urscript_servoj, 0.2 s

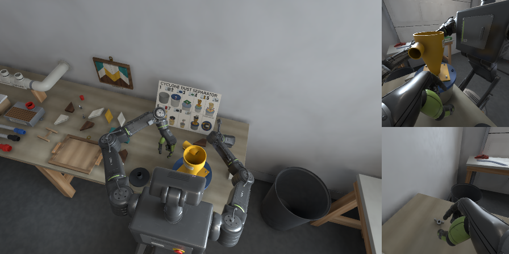R joints 66 14 -72 61 15 -91 143, 687 -183 71, 58 4 -81, 6 -100 -1, 14, tips 15 26 124, 15 67 125, 6 44 74, -10 40 66, -22 39 59. L joints 80 39 -75 81 135 -103 -45, 382 150 212, -56 9 -82, 29 95 -9, 22, tips 15 -21 124, 15 -73 125, 6 -43 74, -10 -40 66, -21 -40 59. Torso joints 403. Base. Camera -229 -60 1314, 60 8 -80, 23 -97 7
servoj([1.1528, 0.2447, -1.2518, 1.0671, 0.2623, -1.5861, 2.4970]) # right
rq_move(218) # right
set_thumb([0.015, 0.026, 0.124]) # right
set_index([0.015, 0.067, 0.125]) # right
set_middle([0.006, 0.044, 0.074]) # right
set_ring([-0.010, 0.040, 0.066]) # right
set_little([-0.022, 0.039, 0.059]) # right
servoj([1.4015, 0.6748, -1.3120, 1.4164, 2.3499, -1.7891, -0.7925]) # left
rq_move(197) # left
set_thumb([0.015, -0.021, 0.124]) # left
set_index([0.015, -0.073, 0.125]) # left
set_middle([0.006, -0.043, 0.074]) # left
set_ring([-0.010, -0.040, 0.066]) # left
set_little([-0.021, -0.040, 0.059]) # left
set_torso([0.403])
set_base([0.000, 0.000, 0.0000])

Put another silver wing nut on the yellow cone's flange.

servoj([1.1495, 0.2149, -1.2493, 0.9870, 0.2533, -1.5594, 2.4996]) # right
rq_move(217) # right
set_thumb([0.015, 0.026, 0.125]) # right
set_little([-0.021, 0.039, 0.059]) # right
servoj([1.4010, 0.6757, -1.3119, 1.4178, 2.3504, -1.7883, -0.7917]) # left
rq_move(196) # left
set_index([0.015, -0.072, 0.125]) # left
set_middle([0.006, -0.044, 0.074]) # left
set_little([-0.022, -0.040, 0.059]) # left
set_base([0.000, 0.000, -0.0001])
